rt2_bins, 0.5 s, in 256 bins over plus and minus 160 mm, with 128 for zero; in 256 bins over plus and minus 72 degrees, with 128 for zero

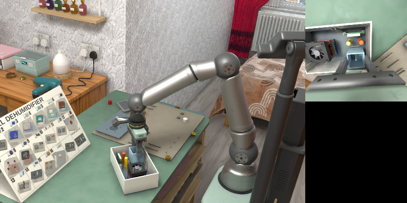R 436 195 76, -1 0 -100, 75 -66 -1, 49. Base. Camera -121 1188 921, 39 -79 -47, -88 -47 5

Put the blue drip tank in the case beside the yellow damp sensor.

0 128 128 118 128 128 128 163 128 128 128
